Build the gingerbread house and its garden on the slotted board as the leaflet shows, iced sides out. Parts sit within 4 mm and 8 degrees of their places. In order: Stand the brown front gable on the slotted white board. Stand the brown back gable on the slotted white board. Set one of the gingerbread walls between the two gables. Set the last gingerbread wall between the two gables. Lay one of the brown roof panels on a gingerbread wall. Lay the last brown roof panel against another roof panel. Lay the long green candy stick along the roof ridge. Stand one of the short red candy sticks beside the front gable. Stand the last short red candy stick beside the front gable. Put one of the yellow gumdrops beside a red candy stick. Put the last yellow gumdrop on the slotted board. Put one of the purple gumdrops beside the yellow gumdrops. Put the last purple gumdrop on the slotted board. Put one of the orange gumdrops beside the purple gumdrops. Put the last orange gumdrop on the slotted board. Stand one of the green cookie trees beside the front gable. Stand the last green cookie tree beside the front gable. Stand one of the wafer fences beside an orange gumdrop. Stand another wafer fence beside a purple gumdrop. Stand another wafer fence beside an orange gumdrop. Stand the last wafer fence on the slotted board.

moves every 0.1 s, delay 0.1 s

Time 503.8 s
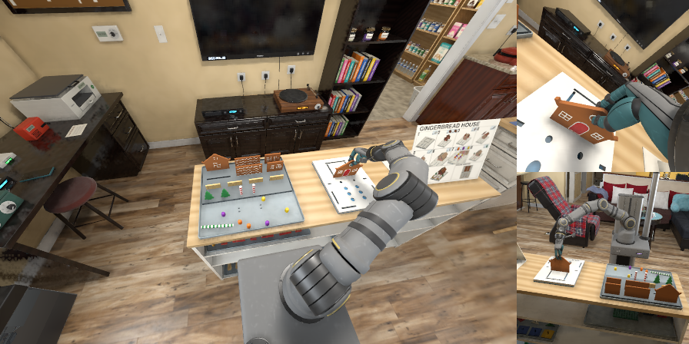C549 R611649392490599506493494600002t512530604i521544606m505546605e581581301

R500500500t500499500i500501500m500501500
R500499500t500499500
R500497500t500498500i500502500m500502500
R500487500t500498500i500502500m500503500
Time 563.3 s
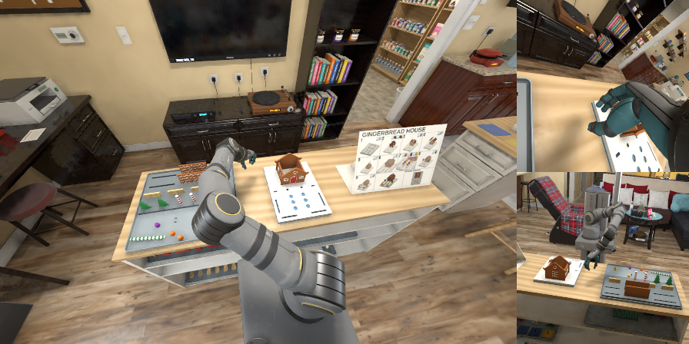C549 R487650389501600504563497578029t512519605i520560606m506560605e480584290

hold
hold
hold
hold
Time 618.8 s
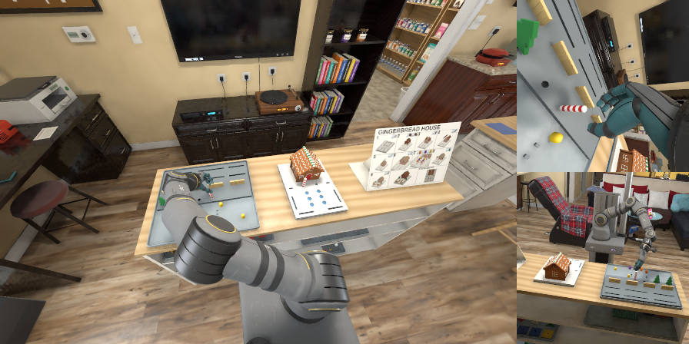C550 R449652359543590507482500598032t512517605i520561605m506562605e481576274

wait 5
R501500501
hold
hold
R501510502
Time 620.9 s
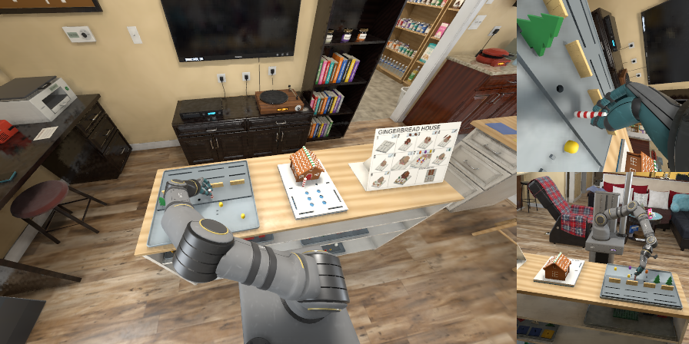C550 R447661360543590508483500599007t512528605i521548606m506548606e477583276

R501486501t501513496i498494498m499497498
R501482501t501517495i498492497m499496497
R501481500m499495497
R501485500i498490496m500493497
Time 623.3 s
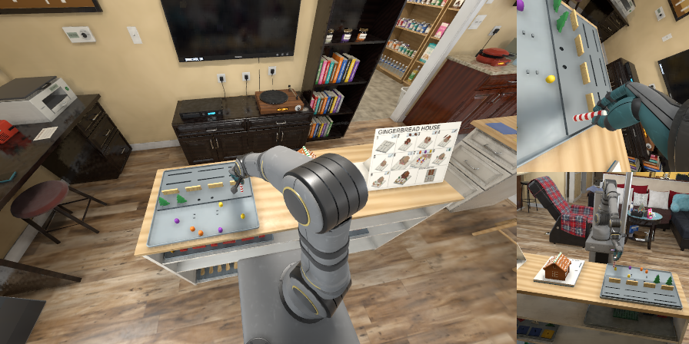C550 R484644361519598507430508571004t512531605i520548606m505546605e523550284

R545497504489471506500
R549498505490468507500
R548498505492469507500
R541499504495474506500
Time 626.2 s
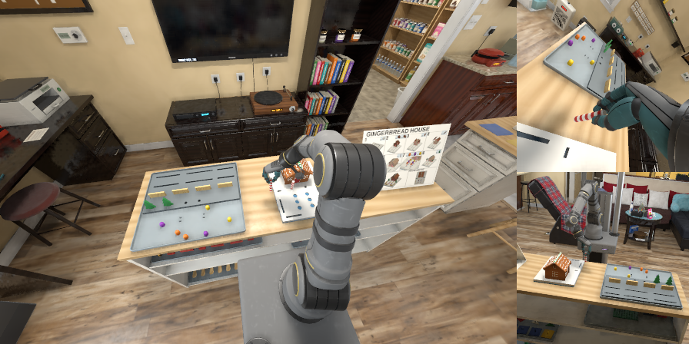C549 R514644362500600504400500509003t512531605i520548606m505546605e534553296

R565503504514477520500
R568505505515480522500t504514494i498489496m500496498
R571511508515485522500
R572518512513489520500
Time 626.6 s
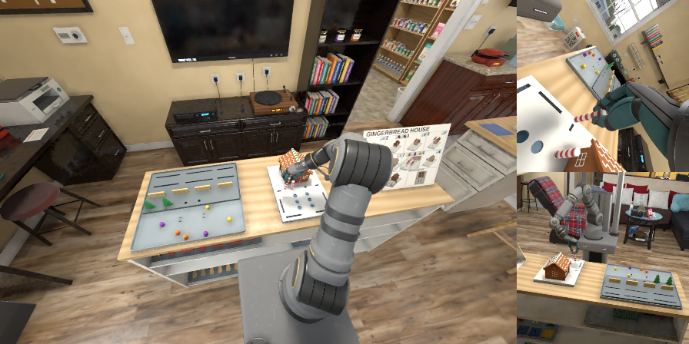C549 R534645363477596515404480483003t512531604i521547606m505546605e544559303

R569523517509493515500
R562524520506496509500
R548521518
R535516515
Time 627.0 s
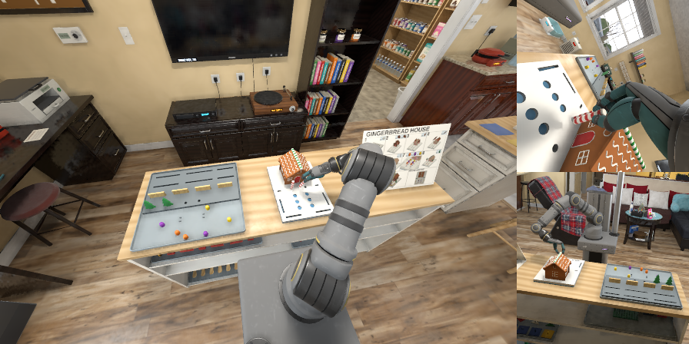C549 R554652369461589522410467473003t513531604i521547606m506546605e559574313

R521509510
hold
Rt502513496
hold
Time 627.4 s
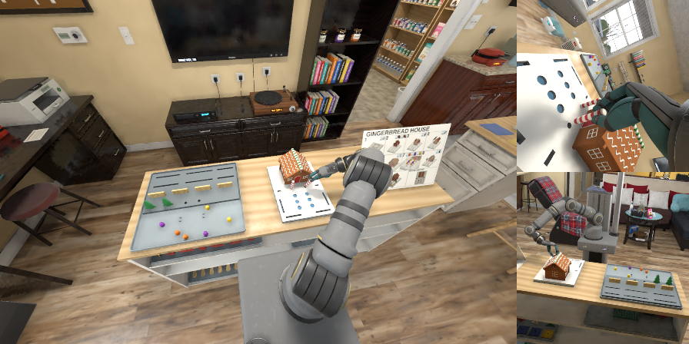C549 R561655372460589522410466472003t513531604i521547606m506546605e564582316

R500500500
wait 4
R499500500
hold
hold
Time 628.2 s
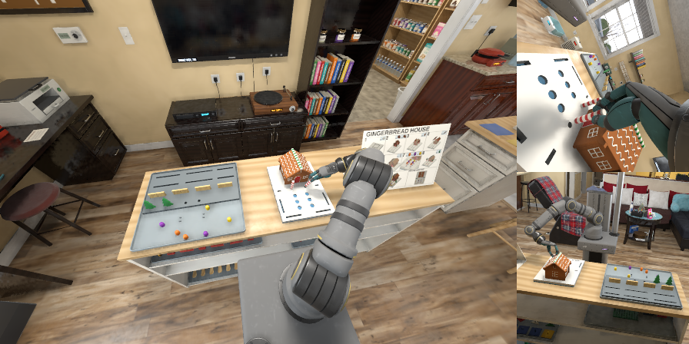C549 R561655372460589523410467472003t513531604i521547606m506546605e564583316

hold
R498501505494499499500
R497503510489497497500
R497504514485496496500
R497505514485496496500
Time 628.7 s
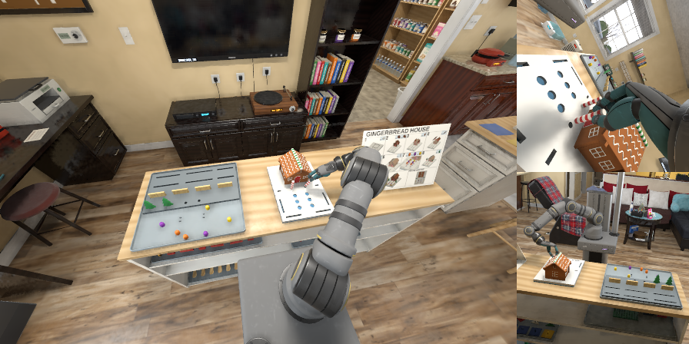C549 R561656374461591516410466473003t513531604i521547606m506546605e564585318

R499507510489497498500
R499508505
R501507502
R502504501
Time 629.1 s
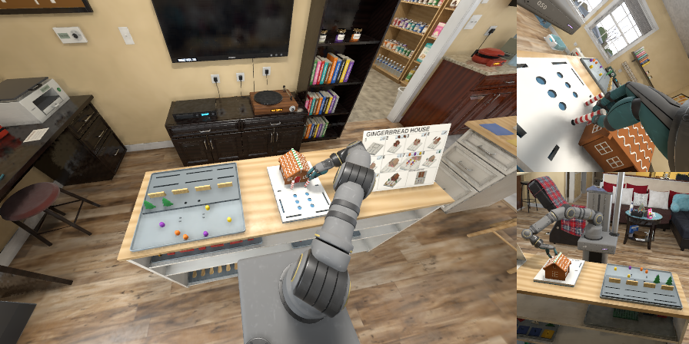C549 R560658376463593504410465474003t513531604i521547606m506546605e563594322

R503501501
R502501501500500498500
R498500500502500493500
R492500498504500487500
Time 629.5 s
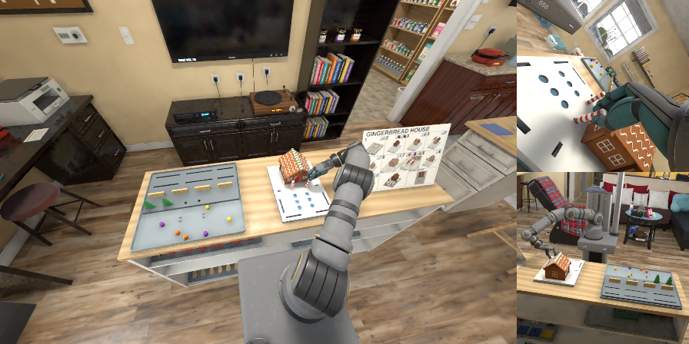C549 R561659376464593503410466474003t513531604i521547606m506546605e563596322

R487500496506500481500
R485500495507500479500e469453492
R488501496505500484500
R492501497
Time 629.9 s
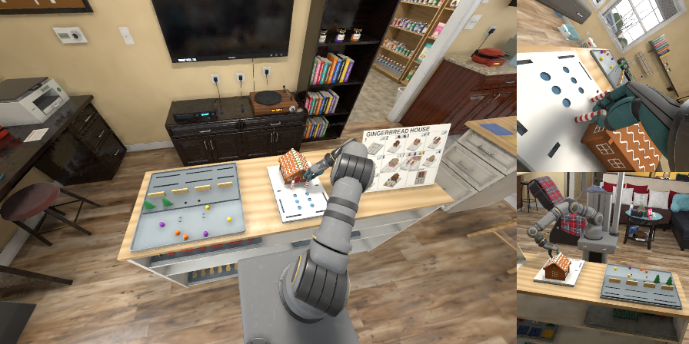C549 R558659376482598509405485473003t513531604i521547606m506546605e557584321

R497502498501500496500
R499501499
hold
Rt501514495i496488495m500497499
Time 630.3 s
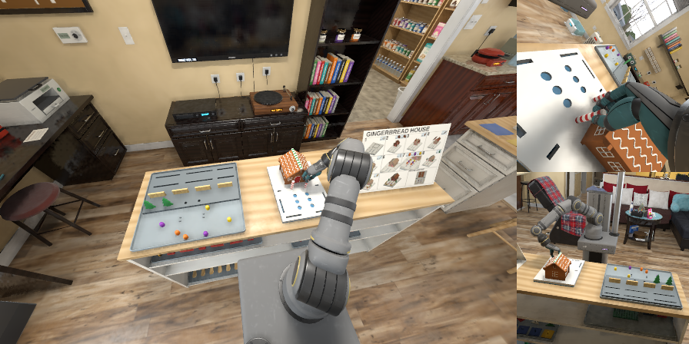C549 R557660375488599511404491473003t513531604i521547606m506546605e553579320

hold
hold
R500502500i498489496
R500503500
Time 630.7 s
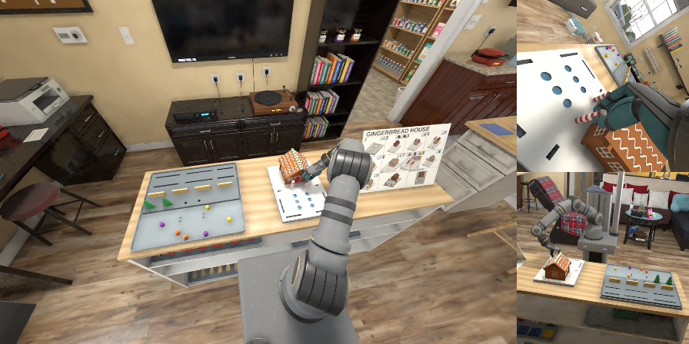C549 R557660375488599511404491473003t512531604i520548606m506546605e553579320

R500505500
R500505500t502510497i497491497
R500503500t501503499i499497499m500499500
Rt500499500i500501500m500501500
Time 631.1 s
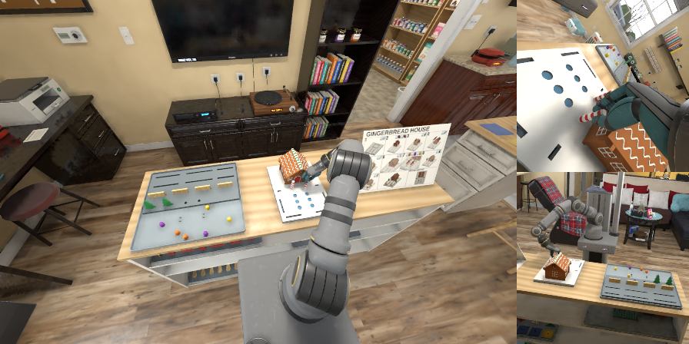C549 R557661375488599511404491473004t512531605i521547606m506546605e554580320

R500499500t500499500i500502500m500502500
R500497500t500499500i500502500m500502500
R500488500t500498500i499502500m500503500
R500479500t500495500i500506499m500506500
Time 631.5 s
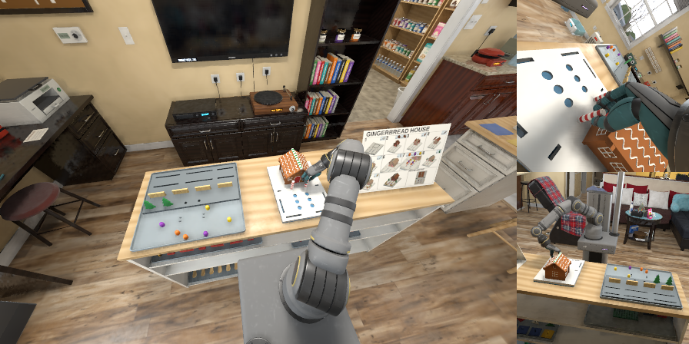C549 R557660375488599511404491473009t512529605i521550606m506549605e553579320

R500474500t500491500i499509499m500510500
R500474500t501493500i500507499m500508500
R500481500m500504500
Ri500501500
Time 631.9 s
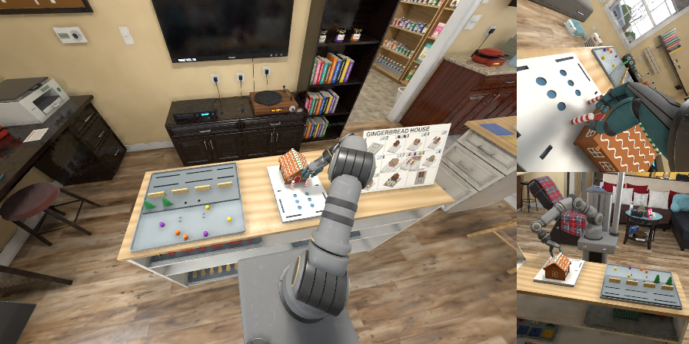C549 R557653375488599511404491473024t512521605i520558605m506558605e553577318

hold
hold
hold
hold
R492499494501501499500t500496500i500504500m500505500
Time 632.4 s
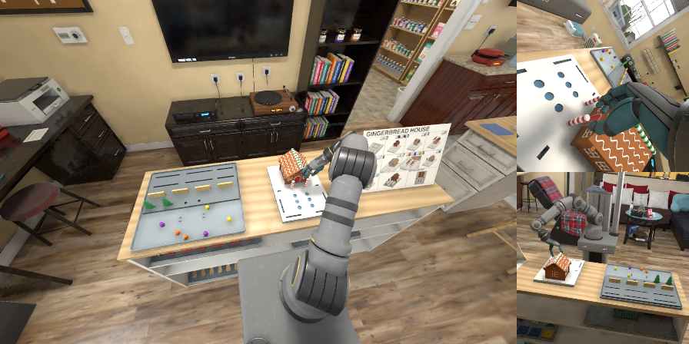C549 R557651375488599511404491473025t513521605i520558605m506558605e553576317

R483499486500504499500
R472498479500513497500
R464498475499524495500m500501500
R459499474498534491500
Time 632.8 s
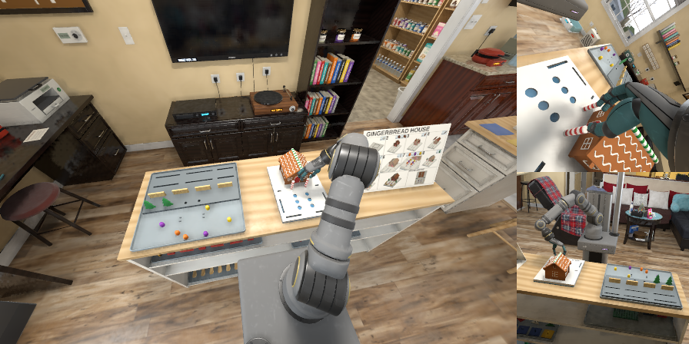C549 R551651371491599512402493480033t513517605i520562605m506563605e550570314

R456500474497540489500
R456501476495543487500
R457502479493544486500
R459502481491545486500
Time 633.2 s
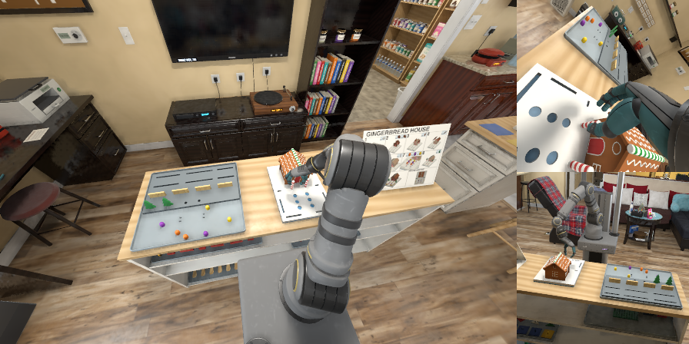C549 R536652362510599507404508529033t513517605i520562605m506563605e538554297

R459503483490545487500
R459503484490546489500
R458502485490546491500
R456503485491546495500
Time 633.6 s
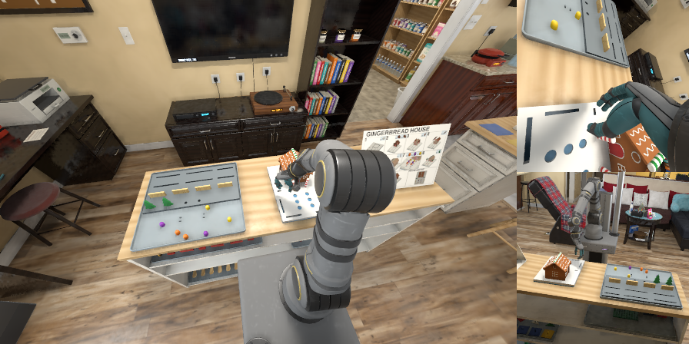C549 R526653357522597489427524564033t513517605i520562605m506563605e532550289

R454503484493546498500
R452504482498545502500
R450505480503542504500
R451505479508536505500
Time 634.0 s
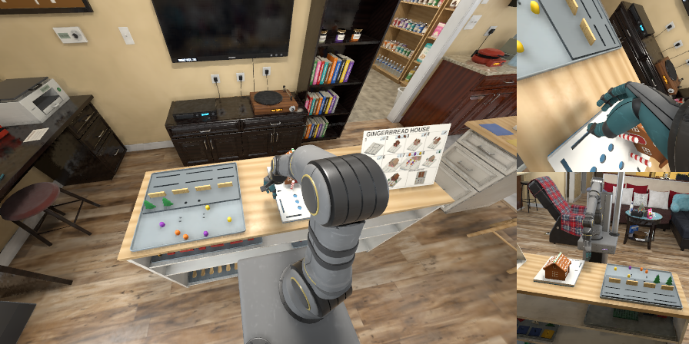C549 R511654351515595473466531589033t513517605i520562605m506563605e527549284

R453506479512529505500e484498481
R454506480514524505500e478500480
R450507478516519504500
R446509477517516503500
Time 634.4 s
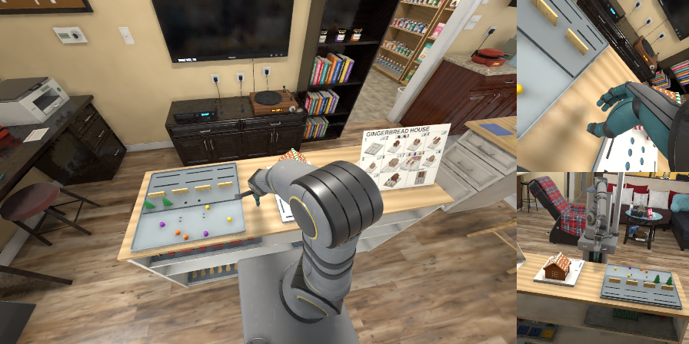C549 R494657344503599483498517599033t513517605i520562605m506563605e519549277

R441511475517512502500
R438515474514508502500
R442516474510504502500
R453516477
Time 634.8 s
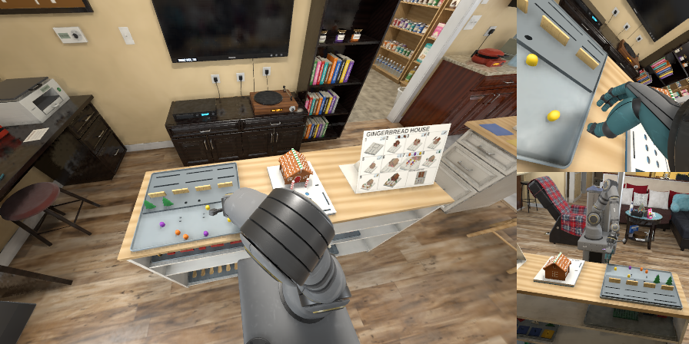C549 R478660337501600498508502600033t513517605i520562605m506563605e507552270

R468513484
R482508491
hold
hold
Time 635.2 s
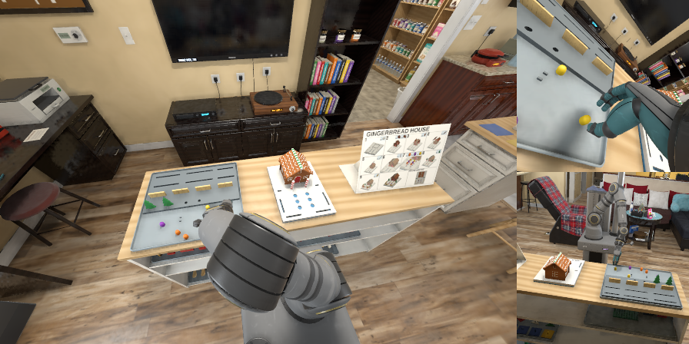C549 R467664332500600501509499600033t513517605i520562605m506563605e498557265

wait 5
R502499502
hold
hold
hold
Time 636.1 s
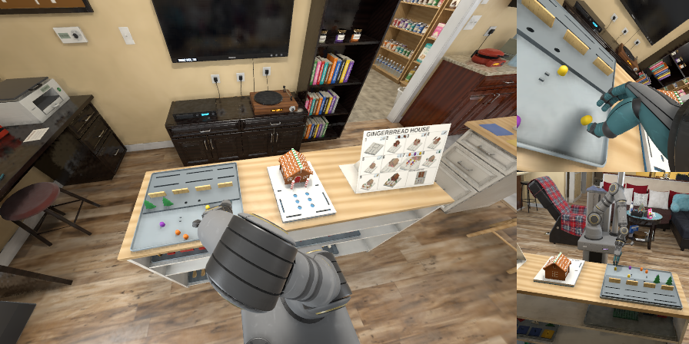C549 R467664332500600501509499600033t513517605i520562605m506563605e497557265

hold
R502510501499501500500
R503520502t500504500i500497500m500497500
R503526502t500506500i500495500m500495500
R503525502i500495500m500495500
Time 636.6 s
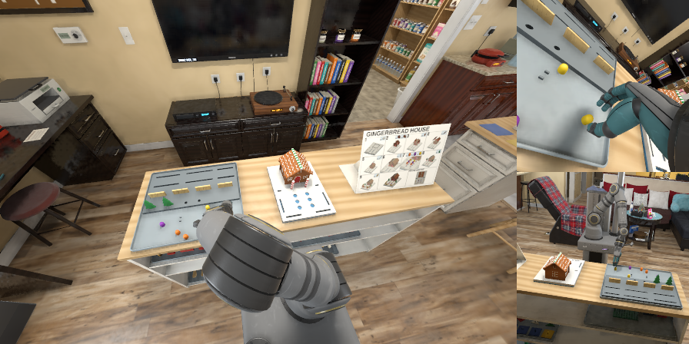C549 R467666333500600500509500600032t513517605i520562605m506562605e495559265

R502517501t500505500i500495500m500495500
R502509501t500505500i500495500m500495500
Ri500495500m500495500
Rt500505500i500495500m500495500
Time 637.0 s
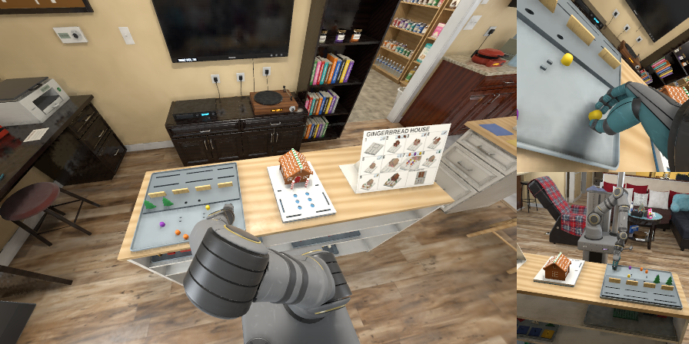C549 R468673333500600500510500600019t513524605i520555605m506555605e489563264

Rt500505500i500495500m500495500
Rt500500499i499499500m500495500
R501498501t500505498i499497499m499498499
R501495501t501511496i499495498m499497497
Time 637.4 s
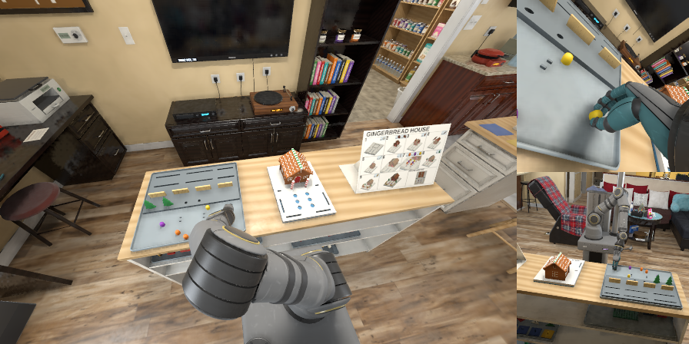C549 R468673333500600500510500600013t513526605i520552606m506550606e489564264

R501490501t501512497m500497498
R501486501
R501485501
R501485500t500509497
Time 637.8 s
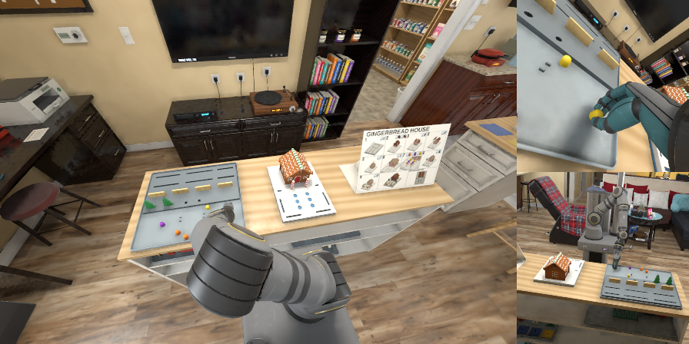C549 R468671333500600500510500600011t513528604i521552605m506551605e491562264

hold
R501494500
hold
hold
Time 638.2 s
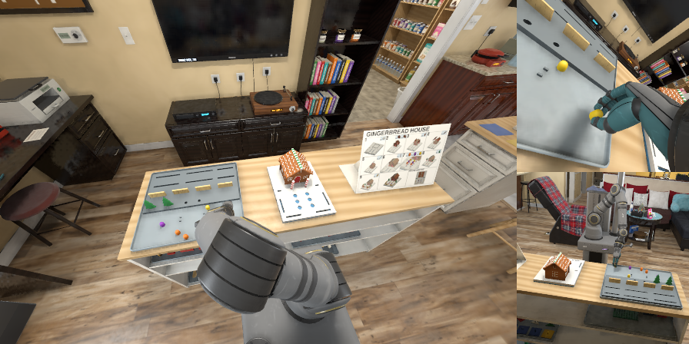C549 R468667333500600500510500600011t513528604i521552605m506551605e494559265

hold
R510495506
R521490513500501500500
R537482521501504500500
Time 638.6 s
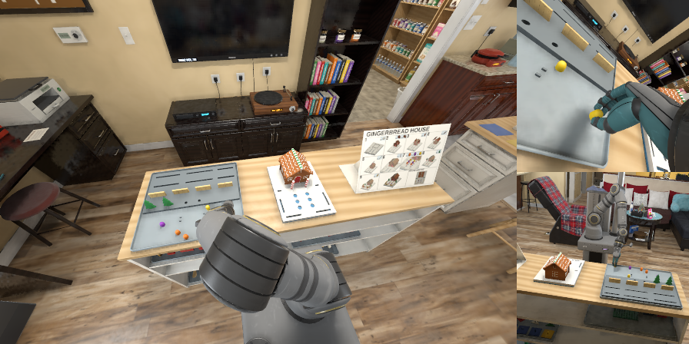C549 R469666333500600500510500600011t513528604i521552605m506551605e495559265

R550477527501509500500
R561474532502514500500
R568474534503519500500t502510497i498494498m499495498
R572475535504522499500t502511497i498493498
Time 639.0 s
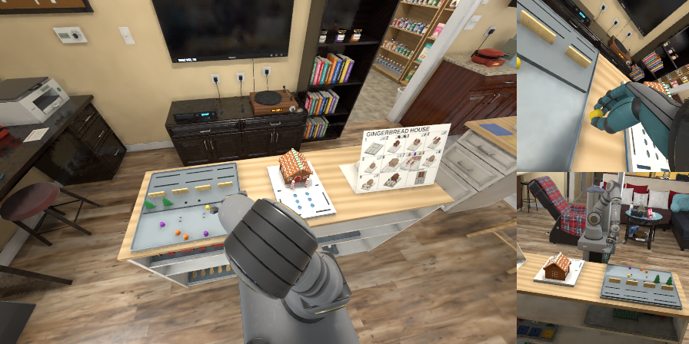C549 R484659342500600502520498598011t512528604i521552605m506551605e503554268

R574478532504525499500t502512496m499494497
R575482528505527498500
R576486524505528498500i499492497
R573490518505527497500
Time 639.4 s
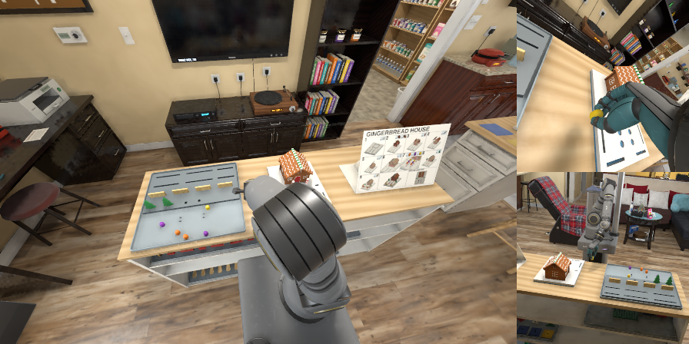C549 R511652353502600506548493587010t513528604i520552605m505550605e510551272

R568492514504525497500
R555495509503520497500
R542496506502515498500
R525498503
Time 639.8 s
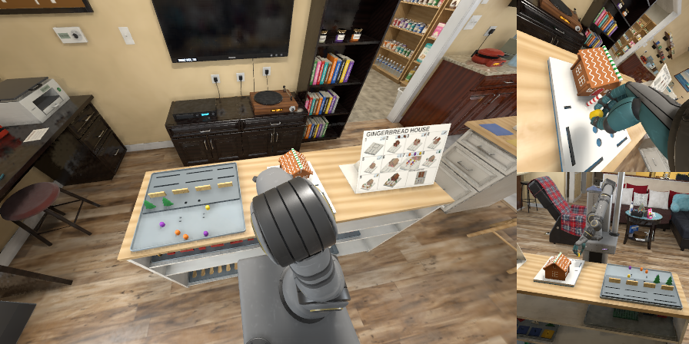C549 R528650356506599509566489574010t513528604i520551605m505550604e509551274

hold
hold
hold
hold
